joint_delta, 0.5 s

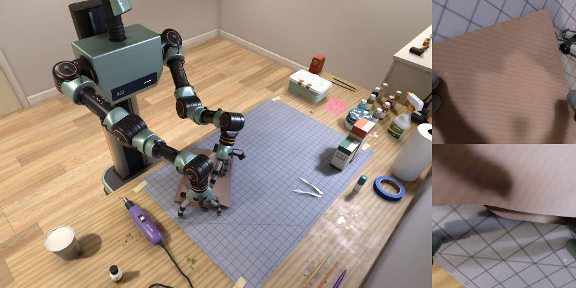R joints 66 -10 32 -6 -96 -47, 695 -136 16, 4 -3 -100, 57 82 0, 122, tips 0 -70 145, 12 69 146, -12 69 146. L joints 46 -17 71 12 -103 129, 643 6 52, 16 -43 -89, 37 -80 46, 124, tips 0 71 146, 12 -70 146, -12 -71 146. Torso joints 551. Camera 1114 -515 916, -49 52 -70, 70 71 4

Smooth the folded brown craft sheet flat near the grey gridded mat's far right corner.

R508499476492508504497t500500500i500494502m500500500 L500491493496514488499t500500500i500499500m500500500
